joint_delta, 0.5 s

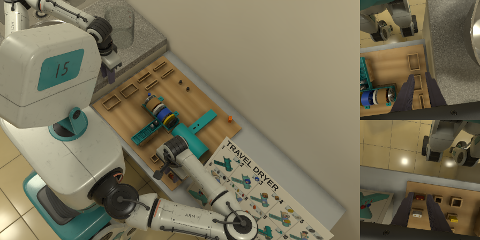R joints 95 60 -106 143 -98 81 -97, 279 -210 37, 1 0 -100, 1 100 0, 34. L joints 118 55 -103 129 108 -88 71, 334 205 157, 0 0 -100, 1 100 0, 28. Torso joints 360. Base. Camera -56 -466 1279, 37 29 -89, 72 -69 7

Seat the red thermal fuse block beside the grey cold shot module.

R506501506501511505499466 B500500500
